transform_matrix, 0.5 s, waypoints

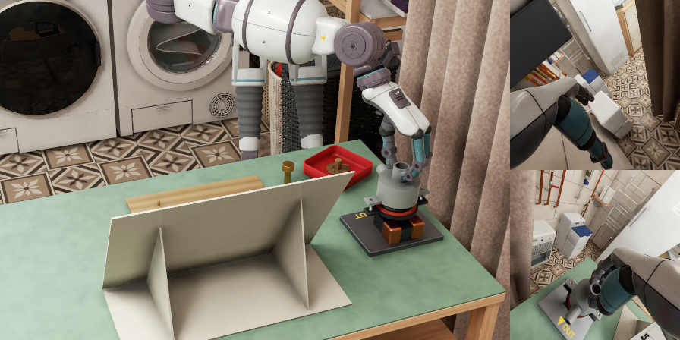R 863 99 161, 0 0 -100, 83 55 0, 22, tips 21 39 152, 33 82 154, 9 81 154. L 572 776 198, 0 0 -100, -100 0 0, 119, tips 21 13 152, 30 -130 154, 6 -130 154. Camera 2231 -368 1035, -84 11 -53, 12 99 2
right matrix: -0.553 0.833 -0.001 0.863 0.833 0.553 -0.002 0.099 -0.001 -0.002 -1.000 0.161; gripper: 0.022; thumb: 0.021 0.039 0.152; index: 0.033 0.082 0.154; middle: 0.009 0.081 0.154
left matrix: 0.000 -1.000 0.000 0.572 -1.000 0.000 0.000 0.776 0.000 0.000 -1.000 0.198; gripper: 0.119; thumb: 0.021 0.013 0.152; index: 0.030 -0.130 0.154; middle: 0.006 -0.130 0.154

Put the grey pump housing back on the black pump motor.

right matrix: -0.520 0.854 -0.001 0.866 0.854 0.520 -0.001 0.100 0.000 -0.001 -1.000 0.159; gripper: 0.007; thumb: 0.023 0.060 0.145; index: 0.032 0.070 0.151; middle: 0.008 0.071 0.150
left matrix: 0.000 -1.000 0.000 0.572 -1.000 0.000 0.000 0.775 0.000 0.000 -1.000 0.199
